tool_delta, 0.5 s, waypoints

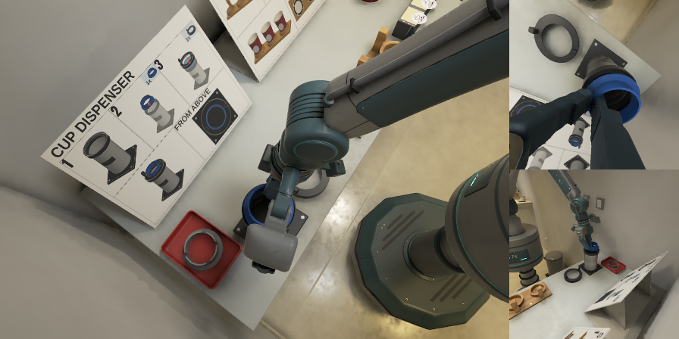R -7 573 175, -23 97 -3, -32 -11 -94, 5. Base. Camera 755, -7 93 36, 100 7 0

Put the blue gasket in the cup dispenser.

R501497511500500500495
